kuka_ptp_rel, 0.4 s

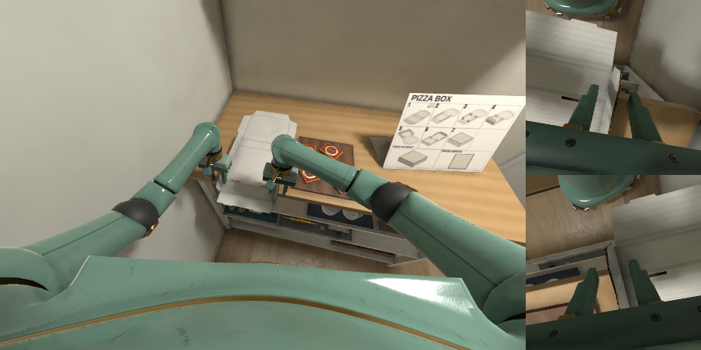R joints 49 10 -69 75 90 -110 -77, 412 -34 926, -14 3 -99, 18 98 1, 40. L joints 34 14 -31 75 79 -133 -116, 454 197 926, -14 2 -99, 18 98 -1, 38. Torso joints 487. Base. Camera 97 4 1512, 55 3 -83, 5 -100 0

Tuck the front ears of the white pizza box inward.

R: PTP_REL {A1 -0.92, A2 -1.18, A3 -0.33, A4 -2.23, A5 -2.39, A6 2.25, A7 -1.84}
R: GRIP(33.0)
L: PTP_REL {A1 -0.84, A2 -1.07, A3 0.32, A4 -1.85, A5 -3.36, A6 2.95, A7 -2.65}
L: GRIP(32.3)
